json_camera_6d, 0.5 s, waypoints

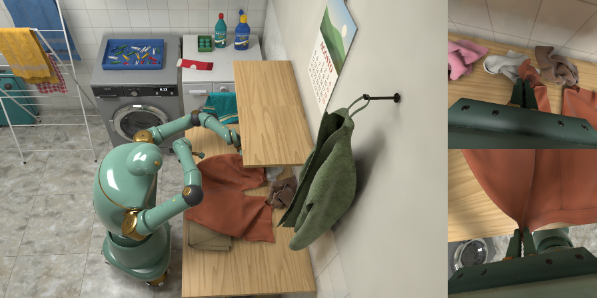R -176 90 1787, 11 49 87, 8 87 -49, 6. L 176 31 1808, 67 44 60, 1 80 -60, 3. Base. Camera 2450, 3 -60 -80
{"right": {"position": [-0.176, 0.090, 1.787], "rotation": [0.991, -0.119, -0.057, 0.076, 0.866, -0.495], "gripper": 0.006}, "left": {"position": [0.176, 0.031, 1.808], "rotation": [0.743, -0.412, -0.528, 0.013, 0.797, -0.603], "gripper": 0.003}, "base": [0.000, 0.000, 0.000]}

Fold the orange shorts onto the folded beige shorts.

{"right": {"position": [-0.178, 0.096, 1.760], "rotation": [0.988, -0.133, -0.079, 0.087, 0.900, -0.428], "gripper": 0.007}, "left": {"position": [0.178, 0.057, 1.755], "rotation": [0.692, -0.397, -0.603, -0.079, 0.789, -0.609], "gripper": 0.002}, "base": [0.000, 0.000, 0.000]}
